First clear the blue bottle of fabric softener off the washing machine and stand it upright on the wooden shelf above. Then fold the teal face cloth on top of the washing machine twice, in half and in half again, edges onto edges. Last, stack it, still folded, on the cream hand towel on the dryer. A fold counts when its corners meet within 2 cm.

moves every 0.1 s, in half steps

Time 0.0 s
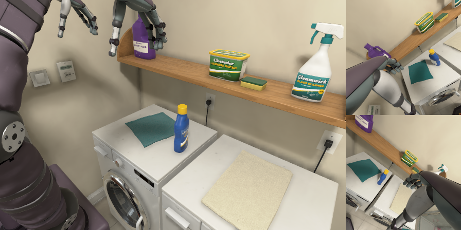C530 R478525382500600500565500576114t515476637i521609641m504609641r487610636l472611618e439537303 L413525450500600500435500424114t515524637i521391641m504391641r487390636l472389618e332535414

hold
R502504502504498501500
R504514509511496504500
R509528518523494509500
R513542527535492511500 L498498498
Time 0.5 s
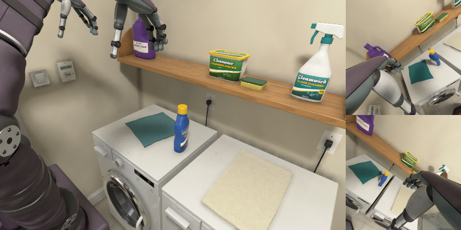C530 R479526384498600504564498577114t515476637i521609641m504609641r487610636l472611618e438538301 L413525450500600500435500424114t515524637i521391641m504391641r487390636l472389618e332535414

R516552534544490515500 L498498498
R519558538548490518500
R520564541549490520500
R522566543549490522500
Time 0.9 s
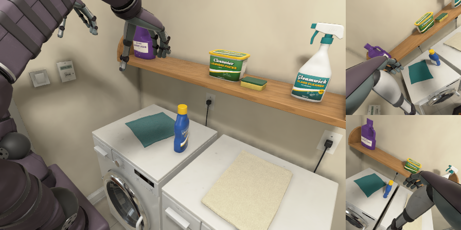C530 R481535391489596527560485578114t515476637i521609641m504609641r487610636l472611618e435541292 L413525450500600500435500424114t515524637i521391641m504391641r487390636l472389618e332535414

R522572545549492522500
R523576547550494524500
R524582552548498526500
R526588556548500528500
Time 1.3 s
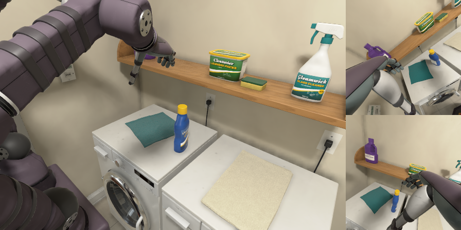C530 R485547401475582552560471575114t515476637i521609641m504609641r487610636l472611618e434546283 L413525450500600500435500424114t515524637i521391641m504391641r487390636l472389618e332535414

R527596560546506527500
R526606564543512529500
R526614566539520528500
R525620570535528527500
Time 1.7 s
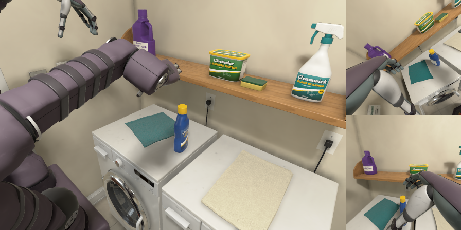C530 R488562412467563570569465564114t515476637i521609641m504610641r487610636l472611618e438548282 L414525450500600500435500424114t515524637i521391641m504391641r487390636l472389618e332535414

R521620567530536524500
R518620563524542521500
R515616556519548518500
R512612551516550513500
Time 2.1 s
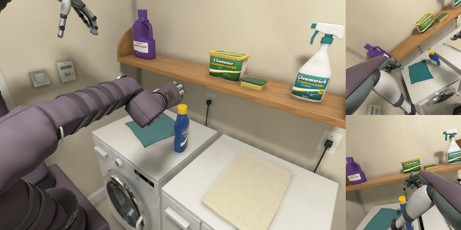C530 R492578422475551583583467545114t515476637i521609641m504610641r487610636l472611618e440545286 L414525450500600500435500424114t515524637i521391641m504391641r487390636l472389618e332535414

R511608547514552511500
R510606543513552509500
R509608538513552509500
R509610534515552509500
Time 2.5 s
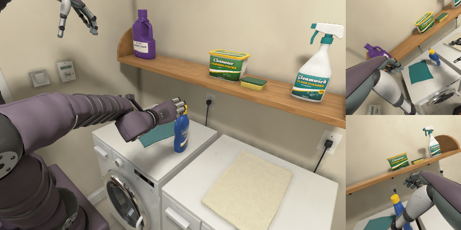C530 R495596430499543590594470515114t515476637i521609641m504610641r487610636l472611618e445537305 L413525450500600500435500424114t515524637i521391641m504391641r487390636l472389618e332535414

R508612532516550509500
R506612532521548508500
R504614529525546509500
R503618527531542510500
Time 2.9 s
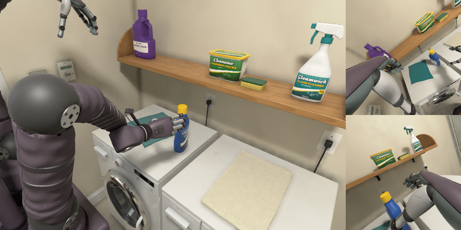C530 R497611435518535592596474491114t515476637i521609641m504610641r487610636l472611618e454536325 L413525450500600500435500424114t515524637i521391641m504391641r487390636l472389618e332535414

R505618525534538513500
R505618525538534514500
R506616522540530516500
R505612517542526516500
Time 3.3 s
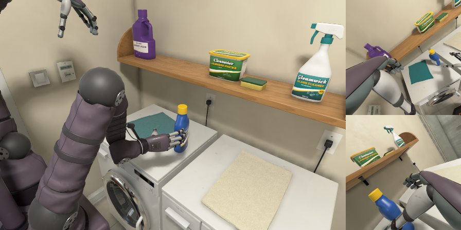C530 R499629439534520592594485468114t515476637i521609641m504610641r487610636l472611618e464544359 L413525450500600500435500424114t515524637i521391641m504391641r487390636l472389618e332535414

R504596513538520516500
R502574509530514512500
R501546506519508508500
R500524502
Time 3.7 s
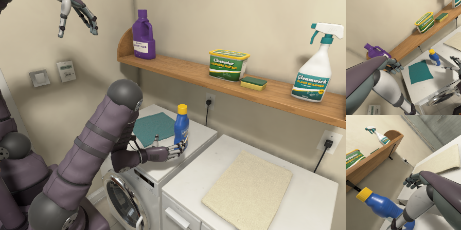C530 R500642441542506590591499458114t515476637i521609641m504610641r487610636l472611618e470559379 L413525450500600500435500424114t515524637i521391641m504391641r487390636l472389618e332535414

R500510500504502503500
hold
hold
hold
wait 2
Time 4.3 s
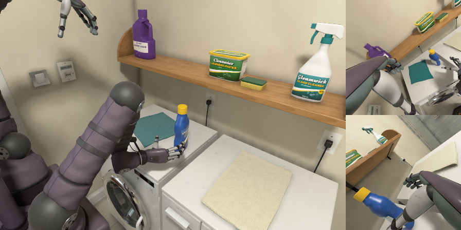C530 R500643441543506590590500457114t515476637i521609641m504610641r487610636l472611618e471559379 L413525450500600500435500424114t515524637i521391641m504391641r487390636l472389618e332535414

hold
R499496496
hold
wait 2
R500498502t500501500i500499500m500499500r500499500l500499500
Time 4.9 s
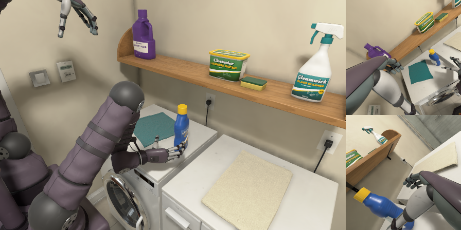C530 R500642441543506590590500457114t515476637i521609641m504610641r487610636l472611618e471559379 L413525450500600500435500424114t515524637i521391641m504391641r487390636l472389618e332535414

R506498520t500504502i500495500m500495500r500495500l500496502
R516498542502502500500
R528498573t500510502i500495500m500495500r500495500l500491502
R538496597t500507501i500495500m500495500r500495500
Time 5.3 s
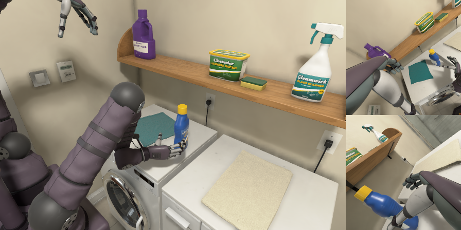C530 R503642448543505590590500457107t515482639i521604641m504604640r488604636l472603621e471560380 L413525450500600500435500424114t515524637i521391641m504391641r487390636l472389618e332535414

R544498607500502500500i500495500m500495500r500495500
R547500605i500495500m500495500r500495500l500496500
R548502599i500495500m500495500r500495500l500495500
R545502591i500495500m500495500r500495500
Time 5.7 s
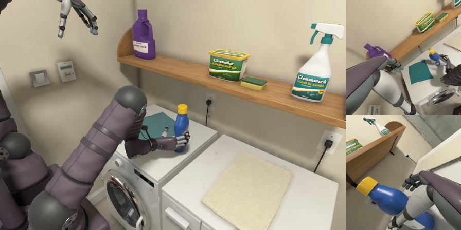C530 R511643465544505590590500456096t515486640i521597641m504597640r488598636l472596621e471564384 L413525450500600500435500424114t515524637i521391641m504391641r487390636l472389618e332535414

R537502572t500502499i500495500m500495500r500495500l500496500
R526500552t500505500i500495500m500495500r500495500l500496500
R515500529i500495500m500495500r500495500l500496500
R507498514t499504500i500495500m500495500r500495500l500496500
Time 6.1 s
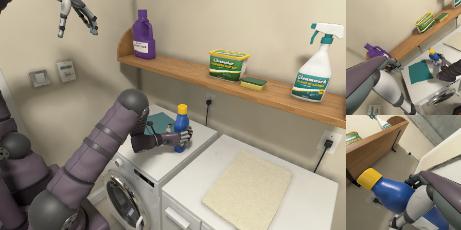C530 R515643473544505590590500456085t515491640i521591641m504591640r488592636l472591621e472568387 L413525450500600500435500424114t515524637i521391641m504391641r487390636l472389618e332535414

Rt500504500i500495500m500495500r500495500l500496500
Rt500504500i500495500m500495500r500495500l500496500
Rt500504500i500495500m500495500r500495500l500496500
Rt500504500i500495500m500495500r500495500l500496500
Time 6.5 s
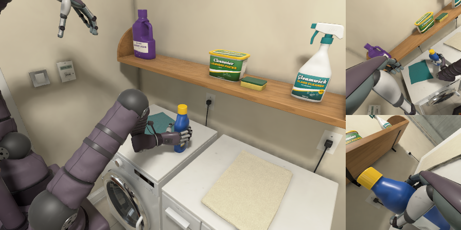C530 R515643474544505590590500456073t515496640i521584641m504584641r488585636l472586621e472568388 L413525450500600500435500424114t515524637i521391641m504391641r487390636l472389618e332535414

Rt500504500i500495500m500495500r500495500l500496500
Rt500504500i500499500m500495500r500495500l500496500
Rt500504500i500501500m500501500r500495500l500496500
Rt500504500i500501500m500501500r500495500l500496500
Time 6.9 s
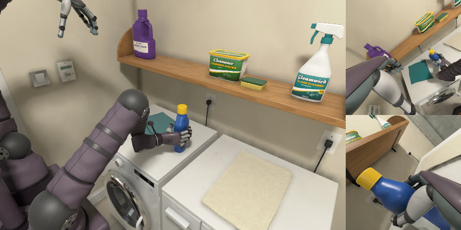C530 R515643473544505590590500456068t515500640i521583641m504583641r488581636l472581621e472568388 L413525450500600500435500424114t515524637i521391641m504391641r487390636l472389618e332535414

Rt500505500r499500500l500495500
Rt500504500r500501500l500495500
Rt500504500r500501500l500495500
Rt500504500r500499500l500500499
Rl500501500
Rt500506500i500496500m500498500l500503500
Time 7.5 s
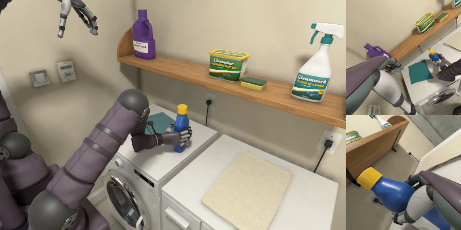C530 R515643474544505590590500456063t515506640i521584641m504584641r487582636l472579621e472568388 L413525450500600500435500424114t515524637i521391641m504391641r487390636l472389618e332535414

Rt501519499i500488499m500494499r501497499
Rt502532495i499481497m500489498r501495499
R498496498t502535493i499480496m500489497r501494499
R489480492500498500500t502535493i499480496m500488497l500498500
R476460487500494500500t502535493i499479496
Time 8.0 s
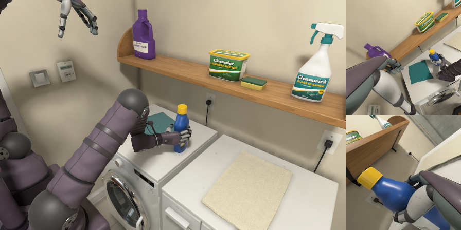C530 R515643473544506590590500456059t514508640i520582641m504583640r487581636l472580621e472568387 L414525451500600500435500424114t515524637i521391641m504391641r487390636l472389618e332535414

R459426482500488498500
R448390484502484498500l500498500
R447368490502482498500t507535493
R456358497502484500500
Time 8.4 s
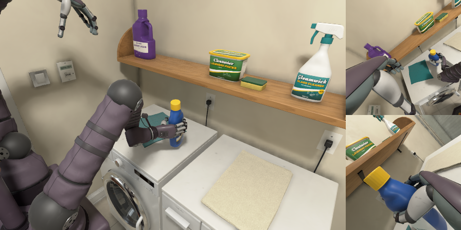C530 R507628471536505593593500464058t512508640i520581641m504582640r487582636l472579621e469558379 L413525450500600500435500424114t515524637i521391641m504391641r487390636l472389618e332535414

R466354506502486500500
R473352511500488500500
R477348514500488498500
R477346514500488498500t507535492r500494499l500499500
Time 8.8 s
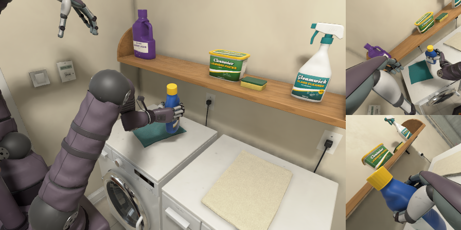C530 R502603474529506595596500471058t513508640i520581641m504581640r487582636l472579621e463544361 L414525450500600500435500424114t515524637i521391641m504391641r487390636l472389618e332535414

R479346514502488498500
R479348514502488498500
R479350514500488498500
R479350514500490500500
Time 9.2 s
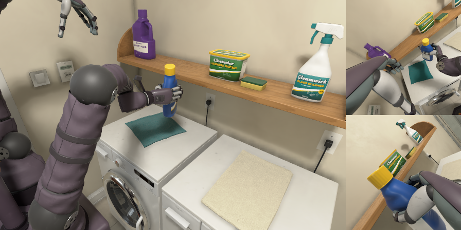C530 R499583476524505597597500476058t515508640i520581641m504581640r487581636l472579621e460540353 L414525450500600500435500424114t515524637i521391641m504391641r487390636l472389618e332535414

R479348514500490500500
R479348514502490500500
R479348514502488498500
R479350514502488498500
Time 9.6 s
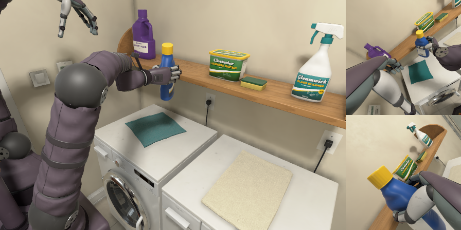C530 R496561479519505598598500481058t515508640i520581641m504581640r487581636l472578621e457537345 L414525450500600500435500424114t515524637i521391641m504391641r487390636l472389618e332535414

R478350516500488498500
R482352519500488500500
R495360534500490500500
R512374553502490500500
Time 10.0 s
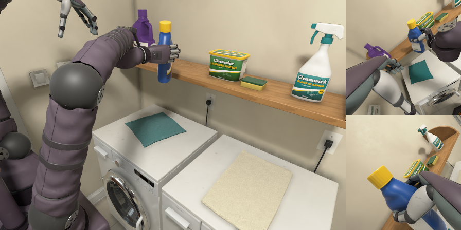C530 R494539483514506599599500486058t515508640i520581641m504581640r487581636l472578621e456537342 L413525450500600500435500424114t515524637i521391641m504391641r487390636l472389618e332535414

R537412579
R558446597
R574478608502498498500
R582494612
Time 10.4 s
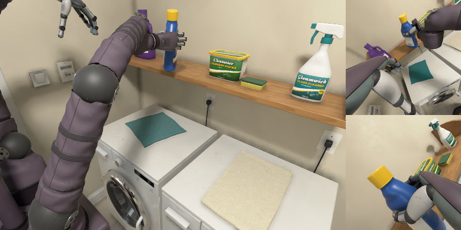C530 R504532501511506599599500489058t515508640i520581641m504581640r487581636l472578621e461543361 L414525451500600500435500424114t515524637i521391641m504391641r487390636l472389618e332535414

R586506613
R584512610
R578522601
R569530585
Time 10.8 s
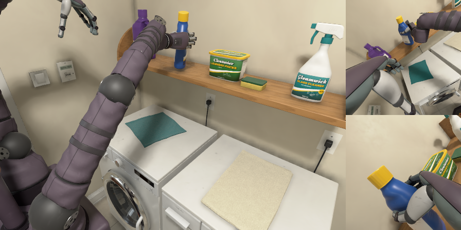C530 R515534517511506599599500489058t515508640i520581641m504581640r487581636l472578621e465553376 L414525451500600500435500424114t515524637i521391641m504391641r487390636l472389618e332535414

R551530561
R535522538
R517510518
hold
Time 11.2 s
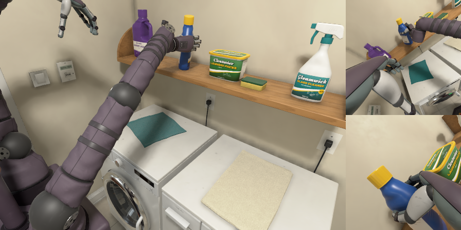C530 R521538523511505599599500489058t516508640i520581641m504581640r487581636l472578621e466563387 L413525450500600500435500424114t515524637i521391641m504391641r487390636l472389618e332535414

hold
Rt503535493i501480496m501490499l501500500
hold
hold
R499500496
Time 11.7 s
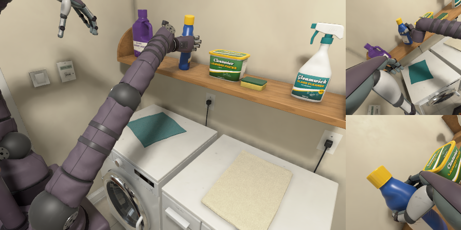C530 R521538523511505599599500489058t516508640i521581641m504581641r487581636l473578621e466564388 L413525450500600500435500424114t515524637i521391641m504391641r487390636l472389618e332535414

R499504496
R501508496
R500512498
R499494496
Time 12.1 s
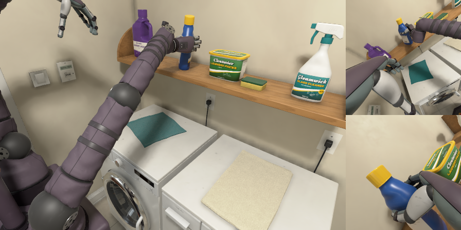C530 R521539523511505599599499489058t518508640i521581641m505581641r487580636l473578621e466563388 L413525450500600500435500424114t515524637i521391641m504391641r487390636l472389618e332535414

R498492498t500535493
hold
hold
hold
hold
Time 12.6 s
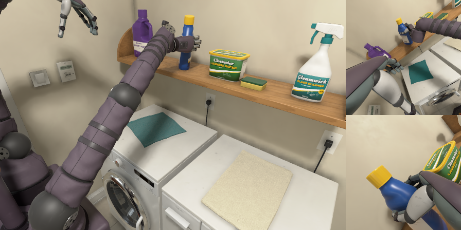C530 R521539523511505599599500489058t516508640i521581641m504581641r487581636l473578621e466564388 L413525450500600500435500424114t515524637i521391641m504391641r487390636l472389618e332535414

R499494496
Rt500535493
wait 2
Rt500533494i500481496m500491498
R499498496t500516498i500491498m500496499r500498500
Rt501500500i500501500m500501500r500501500
Rt500498500i500503500m500503500r500502500l500503500
Rt500496500i500504500m500504500r500504500l500505500
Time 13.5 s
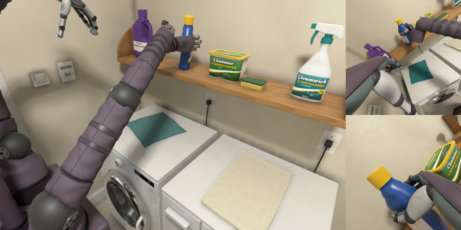C530 R521538523511505599599500489062t516506640i521583641m504583641r487582636l473579621e466564388 L413525450500600500435500424114t515524637i521391641m504391641r487390636l472389618e332535414

Rt500487500i500511500m500511500r500510500l500514500
Rt500481499i500515500m500515500r500515500l500515500
R500502498t500486500i500509500m500509500r501511500
Rl500506500
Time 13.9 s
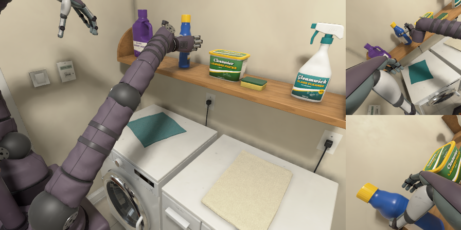C530 R521538523511505599599500489093t515488639i521597641m504596641r487596636l473595621e466564388 L413525450500600500435500424114t515524637i521391641m504391641r487390636l472389618e332535414

Rl500504500
Rt500502500
hold
hold
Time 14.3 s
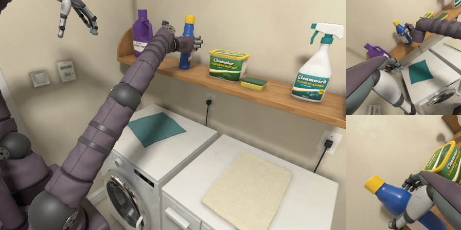C530 R521539523511505599599500489092t515488639i521596641m504596641r488596636l473599621e466564388 L413525450500600500435500424114t515524637i521391641m504391641r487390636l472389618e332535414

hold
hold
R498498491
R497498483
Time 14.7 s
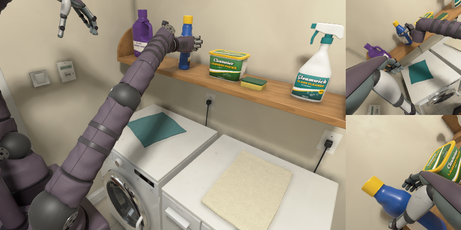C530 R521539523511505599599500489092t515488639i521596641m504596641r488596636l473599621e466563387 L413525450500600500435500424114t515524637i521391641m504391641r487390636l472389618e332535414

R496496467
R494494446
R493492423
R490494404
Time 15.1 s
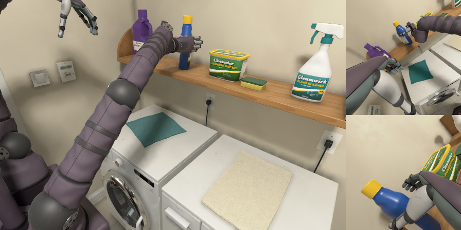C530 R520538517511504599599500489092t515488639i521596641m504596641r488596636l473599621e467557380 L413525450500600500435500424114t515524637i521391641m504391641r487390636l472389618e332535414

R490494398
R489494402
R491496423
R493498452
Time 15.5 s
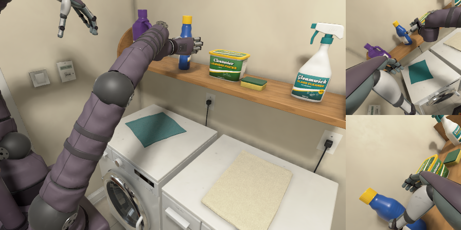C530 R519537502511504599599500489092t515488639i521596641m504596641r488596636l473599621e466547364 L413525450500600500435500424114t515524637i521391641m504391641r487390636l472389618e332535414

R496500477
hold
hold
hold
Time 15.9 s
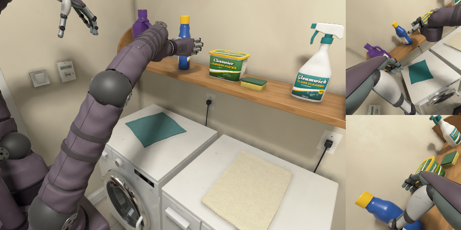C530 R518538500511505599599500489092t515488639i521596641m504596641r488596636l473599621e466546361 L414525450500600500435500424114t515524637i521391641m504391641r487390636l472389618e332535414

hold
hold
hold
hold
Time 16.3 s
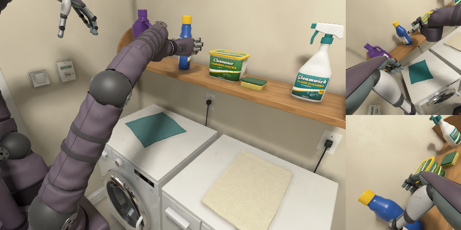C530 R518538500511505599599500489092t515488639i521596641m504596641r488596636l473599621e466546361 L413525450500600500435500424114t515524637i521391641m504391641r487390636l472389618e332535414

hold
hold
hold
hold
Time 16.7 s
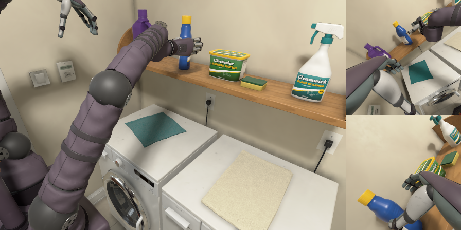C530 R518538500511505599599500489092t515488639i521596641m504596641r488596636l473599621e466546361 L413525450500600500435500424114t515524637i521391641m504391641r487390636l472389618e332535414

hold
hold
hold
hold
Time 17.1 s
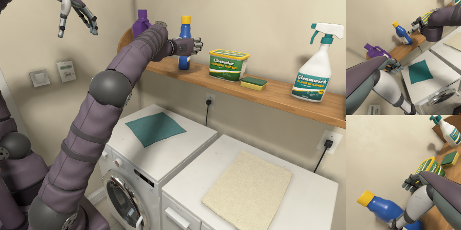C530 R518538500511505599599500489092t515488639i521596641m504596641r488596636l473599621e466546361 L413525450500600500435500424114t515524637i521391641m504391641r487390636l472389618e332535414

hold
hold
hold
hold
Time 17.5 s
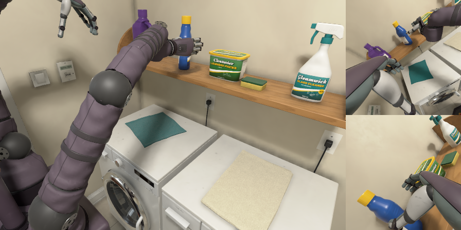C530 R518538500511505599599500489092t515488639i521596641m504596641r488596636l473599621e466546361 L413525450500600500435500424114t515524637i521391641m504391641r487390636l472389618e332535414

hold
hold
hold
hold
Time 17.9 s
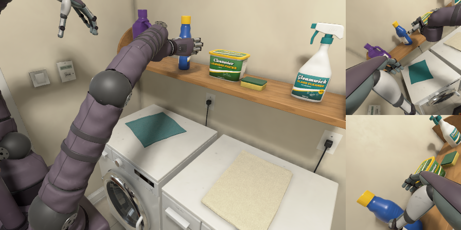C530 R518538500511505599599500489092t515488639i521596641m504596641r488596636l473599621e466546361 L413525450500600500435500424114t515524637i521391641m504391641r487390636l472389618e332535414

hold
hold
R490508490497498493500t500509500i500493500m500493500r500493500l500494500 L500516508t500494502i500507500m500507500r500507500l501505503
R478522479493498486500t500514500i500488500m500488500r500488500l500489500 L502534521t500489502i500512500m500512500r500512500l501510503
R460544464489496475500t500513500i500488500m500488500r500488500l500489500 L502562539498502498500i500512500m500512500r500512500l500510502
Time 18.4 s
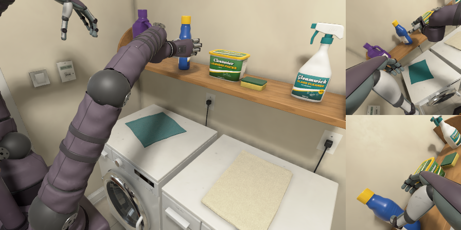C530 R517540498510507599599495490073t515499639i521587641m504587641r488588636l473590621e465545360 L414528452500600500435500424101t515516640i521400641m504400640r488399636l473397621e331536414

R446562453484494466500t500512500i500488500m500488500r500488500l500489500 L504582554t500487500i500512500m500512500r500512500l500512500
R436576442479492461500t500511500i500488500m500488500r500488500l500489500 L504596564496504497500t500488500i500512500m500512500r500512500l500510499
R427584437477488461500t500509500i500488500m500488500r500488500l500489500 L507604569496504497500t500488500i500512500m500512500r500512500l500511500
R425590434474484466500t500506500i500488500m500488500r500488500l500489500 L507606569496506497500t500488500i500512500m500512500r500512500l500511500
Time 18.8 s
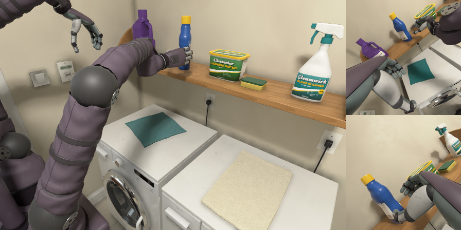C530 R507552490508515599597475496046t515511639i521572641m504572641r488573636l473577621e461540350 L415542462501600498433499426072t515502640i521415641m504414641r488414636l473410621e325537414

R425594434471482474500t500504500i500495500m500495500r500494500l500489500 L507608569497506495500t500488500i500512500m500512500r500512500l500512500
R428600441469478484500t500504500i500495500m500495500r500495500l500495500 L507608569497508495500t500489500i500512500m500512500r500512500l500511500
R433606446467474493500t500506500i500496500m500497500r500497500l500496500 L507608569497510495500t500492500i500512500m500512500r500512500l500512500
R443610456465470501500t500498500i500497500m500498500 L507606569497514495500t500495500i500511500m500512500r500512500l500512500
